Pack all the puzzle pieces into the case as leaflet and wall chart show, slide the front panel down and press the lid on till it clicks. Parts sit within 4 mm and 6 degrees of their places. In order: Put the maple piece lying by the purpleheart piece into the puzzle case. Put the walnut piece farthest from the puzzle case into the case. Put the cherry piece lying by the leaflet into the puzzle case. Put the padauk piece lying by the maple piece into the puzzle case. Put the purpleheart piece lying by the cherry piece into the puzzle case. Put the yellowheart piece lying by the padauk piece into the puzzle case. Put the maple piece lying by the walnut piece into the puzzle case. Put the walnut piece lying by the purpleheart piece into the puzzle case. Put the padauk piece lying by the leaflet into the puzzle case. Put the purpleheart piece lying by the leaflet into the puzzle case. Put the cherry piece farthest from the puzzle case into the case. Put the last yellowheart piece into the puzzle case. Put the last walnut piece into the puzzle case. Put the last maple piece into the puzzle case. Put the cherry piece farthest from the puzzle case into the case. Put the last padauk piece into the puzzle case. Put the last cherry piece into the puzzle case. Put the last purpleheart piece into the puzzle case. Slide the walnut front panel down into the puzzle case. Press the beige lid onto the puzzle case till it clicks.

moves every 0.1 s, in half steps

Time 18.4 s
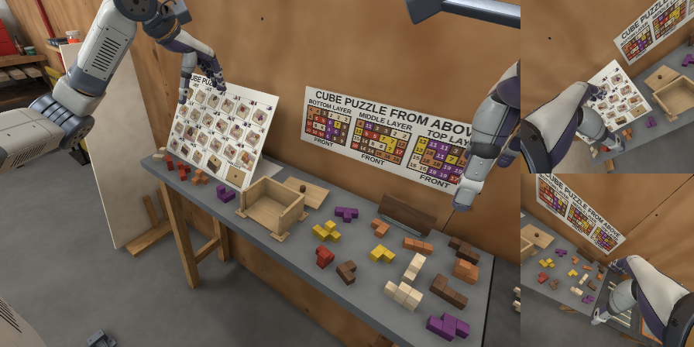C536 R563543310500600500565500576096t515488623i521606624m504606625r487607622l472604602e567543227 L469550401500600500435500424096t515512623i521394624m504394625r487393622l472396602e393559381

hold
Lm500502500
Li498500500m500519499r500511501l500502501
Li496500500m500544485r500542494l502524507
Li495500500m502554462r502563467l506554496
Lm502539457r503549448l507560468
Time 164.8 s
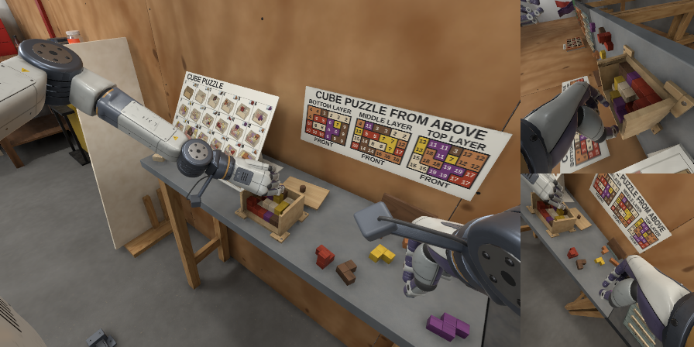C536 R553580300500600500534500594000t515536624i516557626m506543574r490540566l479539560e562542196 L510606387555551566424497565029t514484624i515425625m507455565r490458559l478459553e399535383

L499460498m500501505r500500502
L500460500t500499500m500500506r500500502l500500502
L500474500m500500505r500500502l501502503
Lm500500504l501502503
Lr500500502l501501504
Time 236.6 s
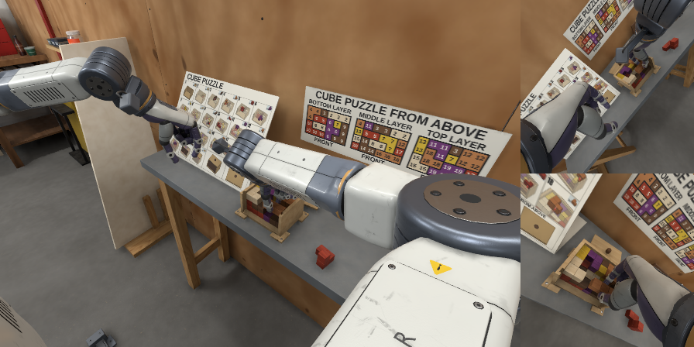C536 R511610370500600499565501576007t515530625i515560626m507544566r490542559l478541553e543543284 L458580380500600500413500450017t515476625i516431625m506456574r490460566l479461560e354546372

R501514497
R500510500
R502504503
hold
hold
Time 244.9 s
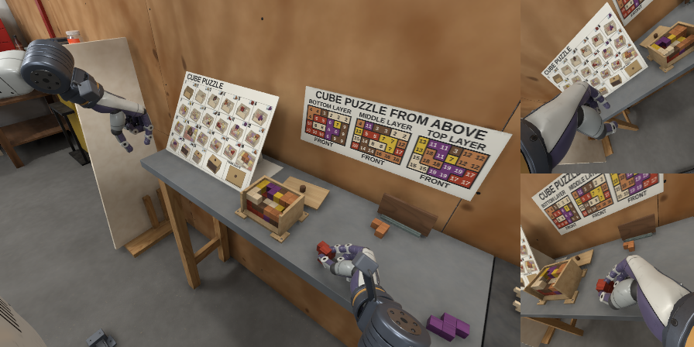C536 R539616338446551567578500563006t515533624i516563625m506544571r490540563l479539557e562568213 L427578390500600500435500424017t515476625i516431625m506456574r490460566l479461560e330540352

R478450525481498479500m500500497r500500497l500500498
R469456536471496472500m500500497r500500497l500500498
R465464541463494465500
R460466545457494459500t501507498m500500497r500501498l500501498
R460472545456494458500e483396633
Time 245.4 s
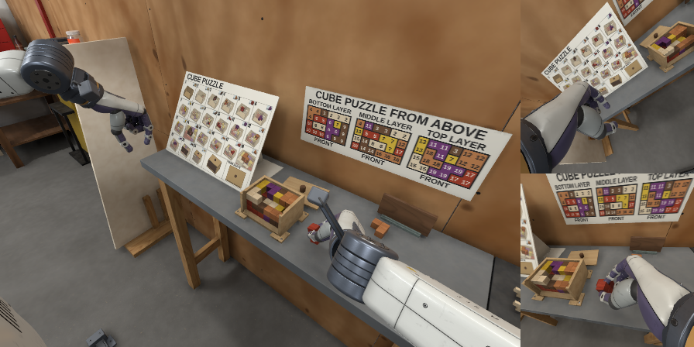C536 R532606346461578548575497566005t515533624i516563625m506544567r491540559l479540554e567546235 L427578390500600500435500424017t515476625i516431625m506456574r490460566l479461560e330540352

R460474545456494458500
R462476543456494458500m500501499r499502499
R461478542456494458500
R460478545456494458500e418430627
R459480546456496458500
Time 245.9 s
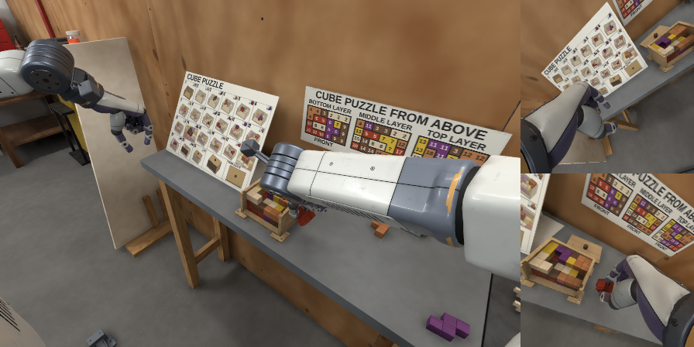C536 R523601356495599511570496571006t515533624i516563625m506545565r490542558l479541553e553524269 L427578390499600500435500424017t515476625i516431625m506456574r490460566l479461560e330540352

R459480546459496458500
R455478548459494458500
R455480548460494460500e392500594
R457484547464496466500e405530581
R461494542471496472500e422548564
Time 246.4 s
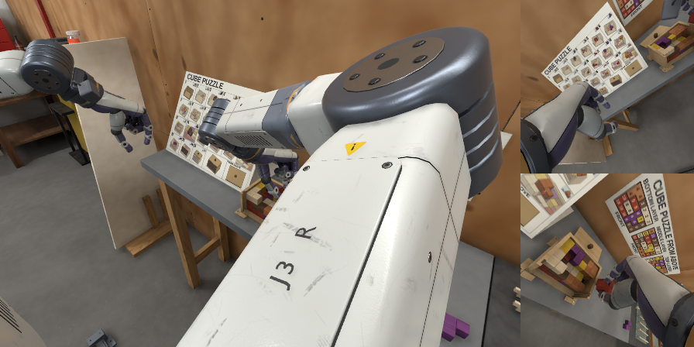C536 R513595367530592475566499575006t515533624i516563625m506545565r490542558l479541553e527521295 L427578390500600500435500424017t515476625i516431625m506456574r490460566l479461560e331540352

R475510527482498481500e454558542
R487524514493498490500e482550520
R498522504498500497500e496532508
hold
hold
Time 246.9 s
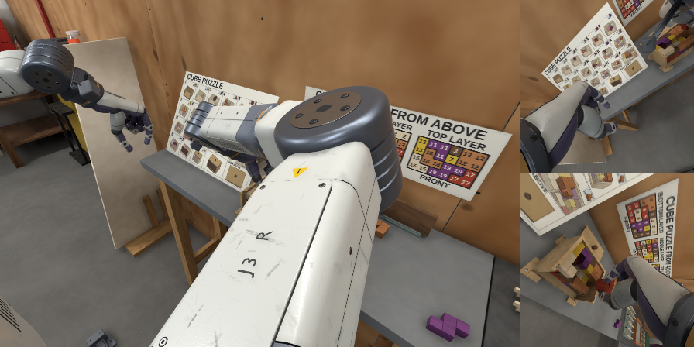C536 R510598370538586467565500576006t515533624i516563625m506545565r490542558l479541553e520531301 L427578390500600500435500424017t515476625i516431625m506456574r490460566l479461560e330540352

hold
R497504499501500497500
R496506498500500493500e497514502
R498508497e499520503
R499510498e506522498
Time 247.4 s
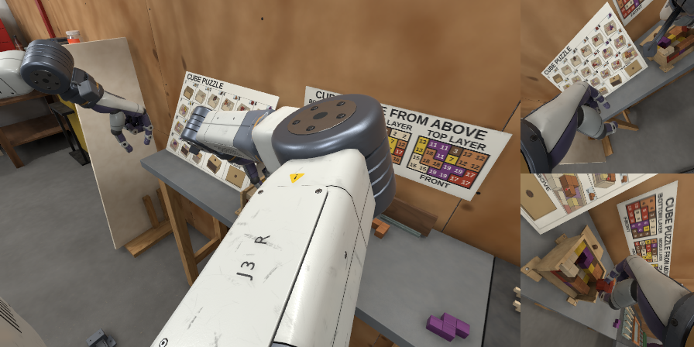C536 R510599370541585468565498576006t515533624i516563625m506545565r490542558l479541553e520533301 L427578390500600500435500424017t515476625i516431625m506456574r490460566l479461560e330540352

R500520500e506534501
R500532500e506546501
R506530501e508536497
R508524502e508530497
R507524500e507532495
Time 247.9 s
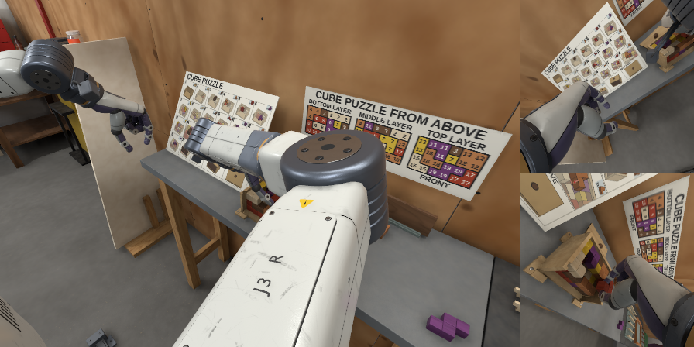C536 R511605370541585467565498576006t515533624i516563625m506545565r490542558l479541553e521542301 L427578390500600500435500424017t515476625i516431625m506456574r490460566l479461560e330540352

R502532499e502546499
R500528500e502538496
R500522500e502530496
R501508502e502520496
Re502518496
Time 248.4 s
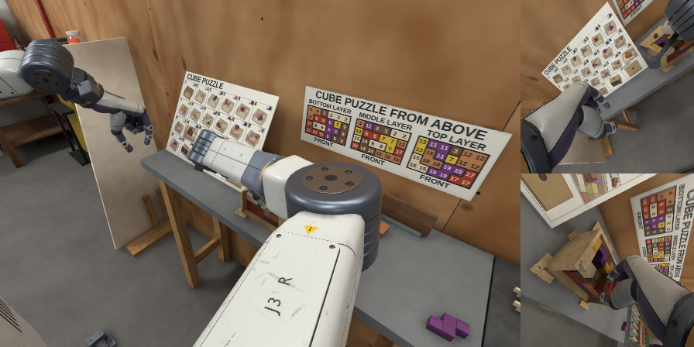C536 R511611370541585467565498576006t515533624i516563625m506545565r490542558l479541553e522551300 L427578390500600500435500424017t515476625i516431625m506456574r490460566l479461560e330540352

R500500500
hold
hold
R497498499t501504499i500497499
Rt500501500i500501500e500506500
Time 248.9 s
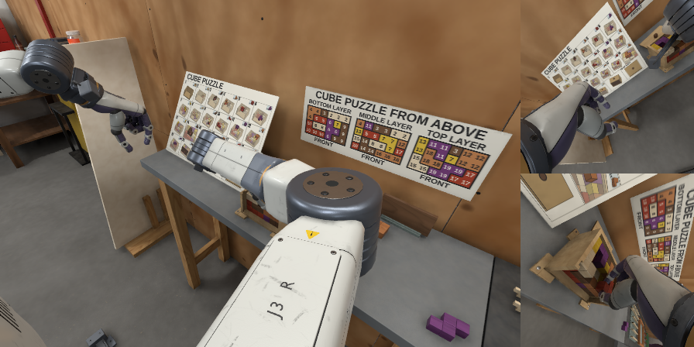C536 R511611370541585467565498576006t515532624i515564625m506545565r490542558l479541553e522552300 L427578390500600500435500424017t515476625i516431625m506456574r490460566l479461560e330540352

R499498498t500498500i500502500e504516495
R499496498t500496500i500503500e502518496
R499484498e504514495
R500472500t500496500i500501500m500500501r500499501l500500501e503506498
R500462500m500500502r500500502l500499504e504492499
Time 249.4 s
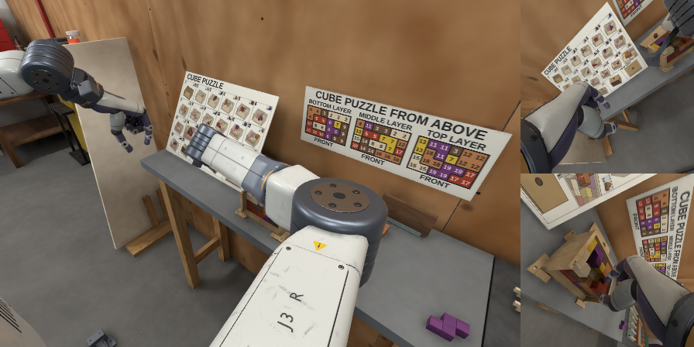C536 R510607370541585468565498576013t515528624i515567625m506545566r490542559l478541553e523555299 L427578390500600500435500424017t515476625i516431625m506456574r490460566l479461560e330540352

R500460500m500498505r500500502e504486499
R500472500r500497504l500500503e501488502
Rm500500503r500498504l500500502
Rm500500502r500498503
Rm500500502r500500502l501500502
R503500501t500494500i499506500m500500502r500500502
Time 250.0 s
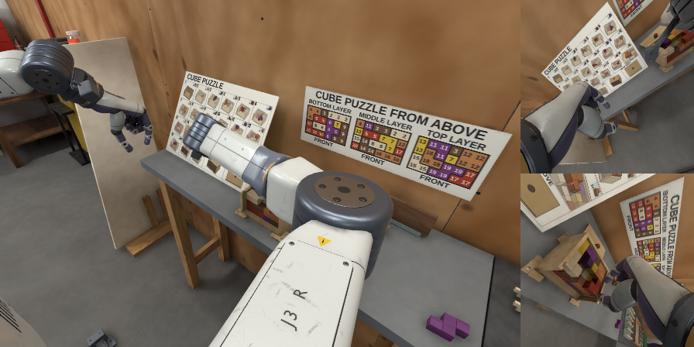C536 R510602370541585467565498576013t515527624i516567625m506543571r490539564l478540558e523553299 L427578390500600500435500424017t515476625i516431625m506456574r490460566l479461560e330540352

R516492499501500502500t500486500i499514500m500500502
R535484495503500505500t500487500m500500502r500501501l500499501
R563492493508502509500m500501502
R590508489511504512500
R609518488514504517500
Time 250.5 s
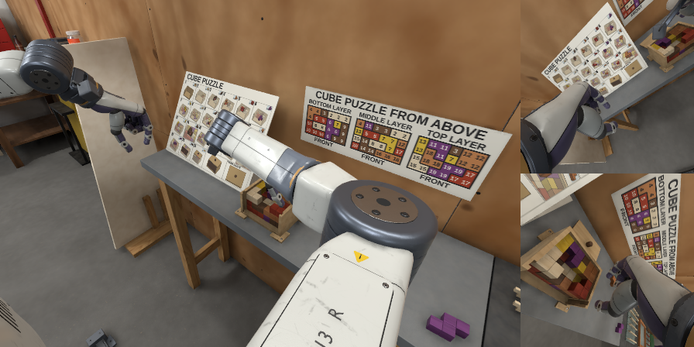C536 R522601369536589471566498575034t515513624i515581625m506544574r490540566l478539560e533553293 L427578390500600500435500424017t515476625i516431625m506456574r490460566l479461560e330540352

R617518487519504521500e581512427
R622518486520504522500e576512420
R622518483522504524500e568516419
R622520483522504524500e557518421
R619518486522504524500
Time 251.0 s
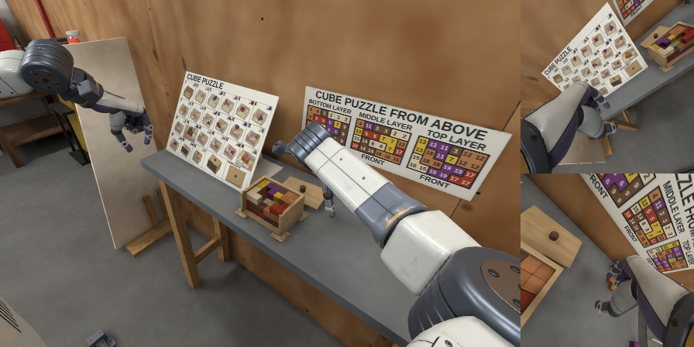C536 R553607365516598487569499572035t515513624i515581625m506544574r490540566l478539560e551557273 L427578390500600500435500424017t515476625i516431625m506456574r490460566l479461560e330540352

R616518488519504521500
R609520488517504517500
R588524490512502514500
R568530492510502510500
R537534497
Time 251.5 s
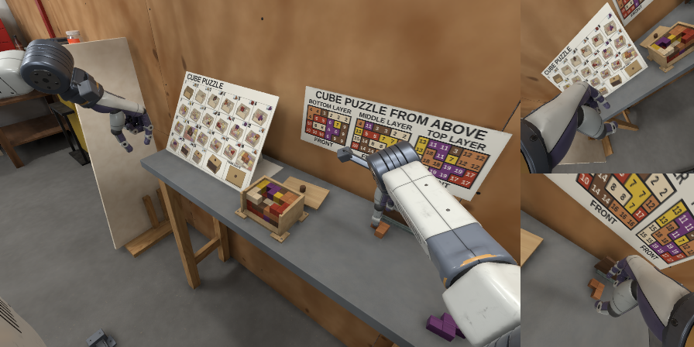C536 R578613363500600499571500570035t515513624i515581625m506544574r490540566l478539560e556561263 L427578390500600500435500424017t515476625i516431625m506456574r490460566l479461560e330540352

R515534497
R503522501
hold
R498500501
hold
R500502500
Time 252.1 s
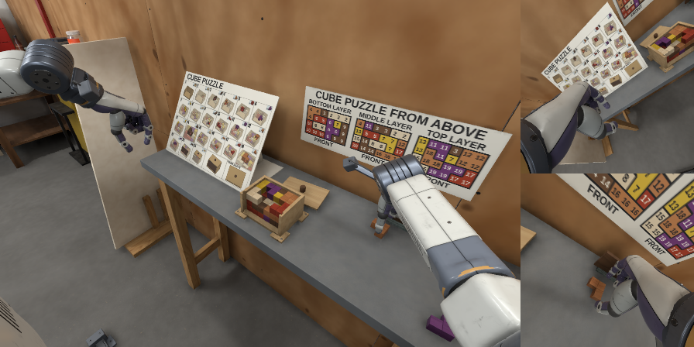C536 R580617363500600500571500570035t515513624i515581625m506544574r490540566l478539560e556564262 L427578390500600500435500424017t515476625i516431625m506456574r490460566l479461560e330540352

R500512500e500498500
R497524499t500506500i500495500
R497526499
R499526498t500505500i500495500
Rt500504500i500495500
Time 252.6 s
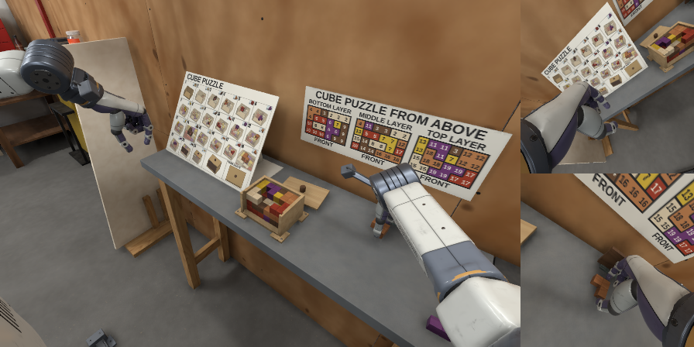C536 R579622363500600500571500570027t515518625i515576625m507544574r490540566l478539560e555565262 L427578390500600500435500424017t515476625i516431625m506456574r490460566l479461560e330540352

R500506500t500504500i500495500
Rt500504500i501495500
Rt500501500i500498500
Rt500504499i500496499m500500499l501500499
Rt501506499i501493499m500500497r500500497l501500497
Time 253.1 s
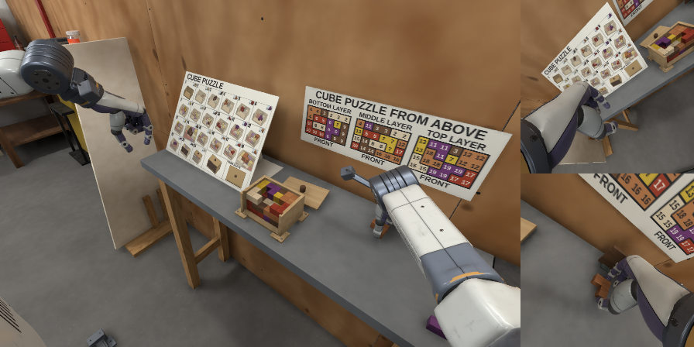C536 R579623363500600500571500570022t515521624i515572625m507544574r490540566l479539559e555566262 L427578390500600500435500424017t515476625i516431625m506456574r490460566l479461560e330540352

R500496500500502500500i501494499 L504500499499500498500t500506500i500494500
R500474500t500507499i501493499m500500497r500500497l501500497 L523502491498498494500t500512500i500488500
R498452501499502503500m500500497r500500497l500500497 L548506481496496488500
R492448498497504514500m500500497 L574508473492496479500
R481456494495506528500m500500497r500501497l500501498 L594510467488494469500
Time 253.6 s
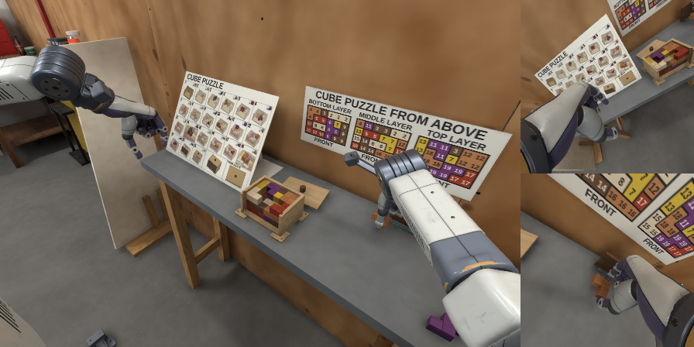C536 R578615362494600499573505568022t515521624i515572625m507544569r490540561l479539555e556563262 L439579386511599496438504422035t515487625i516419625m506456574r490460566l479461560e334541356

R470464492492510542500 L607514462487490460500
R464468491489512551500t501507499m500500497l500501499 L614516457485488454500
R462472490488514557500 L614516457483488448500
R460478489488514557500r500501499l500501499 L614516457483488444500
R462482487488516557500 L615518455483488444500
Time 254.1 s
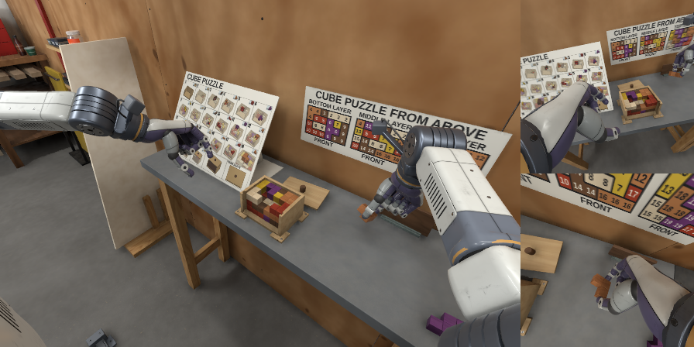C536 R566607359449586494569545557022t515521624i515572625m507544565r490541558l478541553e555560267 L470583374553584486451517415035t515488625i516419625m506456574r490460566l479461560e347549367

R463486489488514557500 L615518455483488444500e572566537
R466486490488514560500 L617520455480488443500
R464488491488514560500 L617520458481488445500
R463488489489516558500 L614520457485488450500
R462490487488516557500 L608516459486488456500e608622484
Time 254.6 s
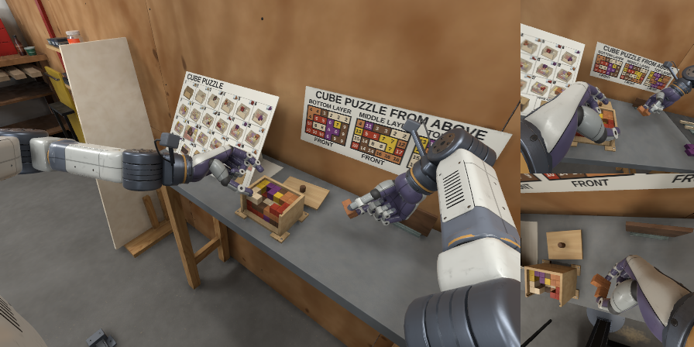C536 R555602357412547497542580543022t515521624i515572625m507544565r490542558l478541553e550562273 L501586363586548482469522407035t515488625i516419625m506456574r490460566l479461560e370573373

R461488486488514557500 L597514462489490464500e601604474
R461490486488514557500 L583512469492492474500
R456488486489516558500 L563510478495494482500
R453488484489516558500e502546474 L543508485496496488500
R450486484490514556500 L521504492
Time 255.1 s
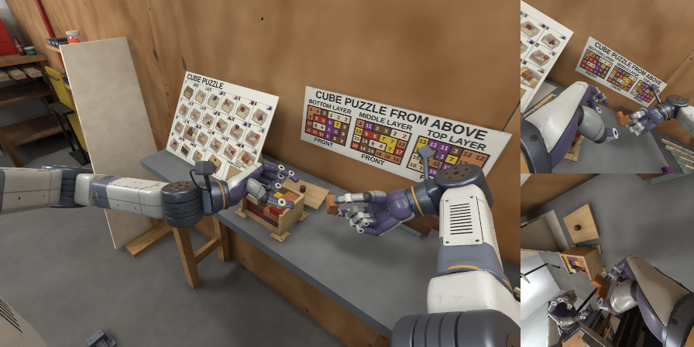C536 R543597354400497508500595531022t515521624i515572625m507544565r490542558l478541553e549570271 L519588356594530484478521405035t515488625i516419625m506456574r490460566l479461560e391593366

R450484484491512550500 L508500497
R452486487492510542500 L500500500
R463488489494508531500
R478492493497504517500
hold
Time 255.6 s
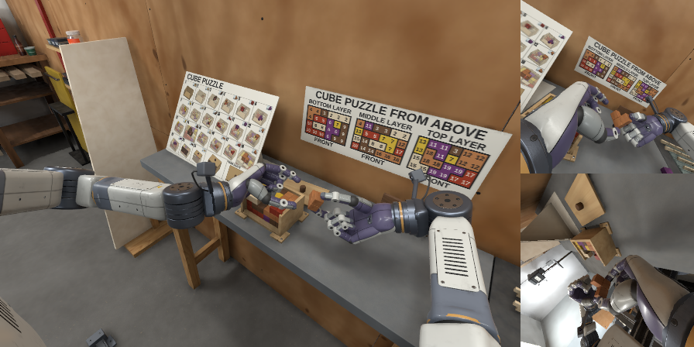C536 R534592351406471516476593527022t515521624i515572625m507544565r490542558l478541553e548582262 L519588356594530485478521405035t515488625i516419625m506456574r490460566l479461560e392594366

hold
hold
L512504499
L525508495
L536510492
L537512494t500493500i500505500e538506495
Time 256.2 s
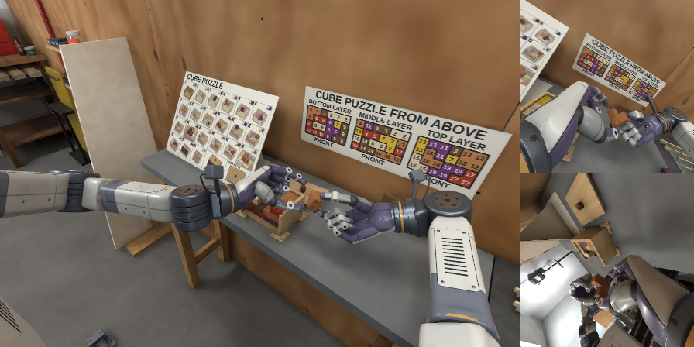C536 R534592351406471516476593527022t515521624i515572625m507544565r490542558l478541553e548582262 L524589355594530485478521405035t515488625i516419625m506456574r490460566l479461560e396595365

L531510496501498502500
L522506497i500505500
L510504498t500496500i500505500
Lt500496500i500505500
Lt499496500i499505500
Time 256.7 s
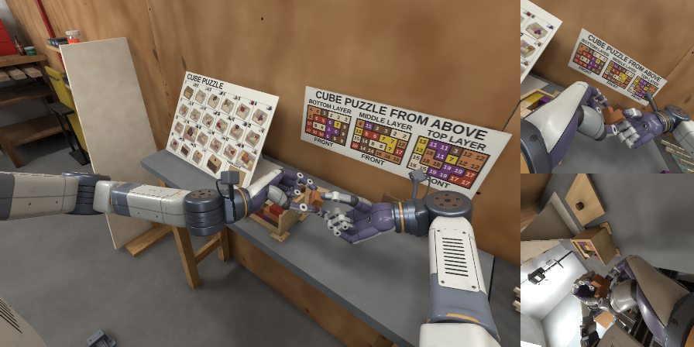C536 R534593351406471516476593527022t515521624i515572625m507544565r490542558l478541553e548582262 L529591355594530486479521405023t516480625i516426625m506456574r490460566l479461560e401596364

L500500500t499499500i499500500
Lt500496499i500504499m500500499r500500499l500500499
Lt501494499i501507499m500500497r500500497l500500497
Rt501505499i500495499
Rt500502500i500498500 Lt500493499i501507499m500500497r500500497l500500497
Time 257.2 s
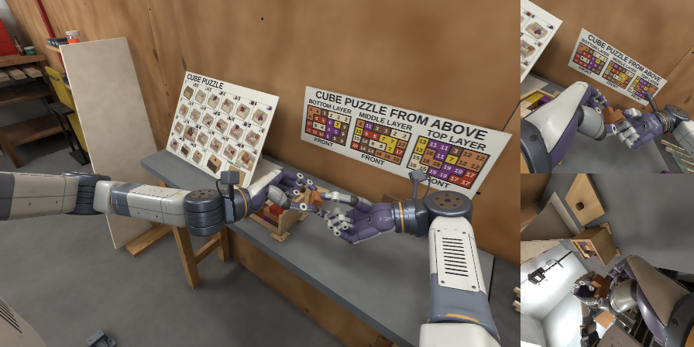C536 R534593351406471516476593527022t515521624i515572625m507544565r490542558l478541553e548582262 L529591355594530486479521405022t515479625i515428625m507456572r490460563l479461557e401596364

R502500499t500499500i500501500 Lm500500497r500500497
Rt500497500i500503500 Lm500500497r500500497l501499498
R506502498t500495500i500505500 Lm500500497l501499498
R524508496t500494500i500506500m500500504r500500502l500499502
R543514495501498497500t500496500m500500506r500500504l500499504 Lm500500497r500499498l500499498
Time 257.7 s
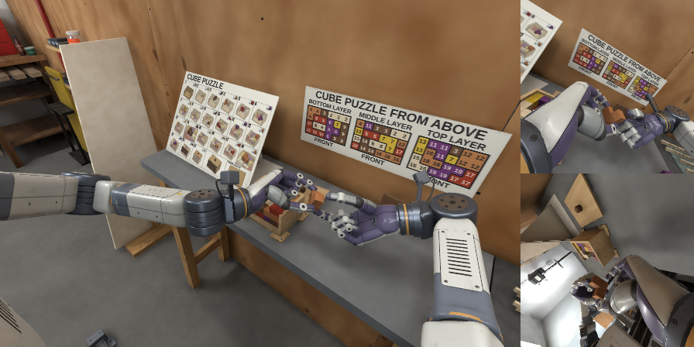C536 R538594350406471516476593527031t515515624i515578625m507544568r490542559l478540554e548581263 L529591354594530486479521405022t515478625i515428625m507456567r490460560l479460554e401596364

R549514493505494489500m500500506
R546508490510490479500m500500505r500500503l500500503 L499500503499500503500
R544500476515486465500 L489502515504504512500t501493499r500498499
R539494465519482457500r500500502l500500502 L479504529507506524500
R531486457520480452500 L471506539512508535500
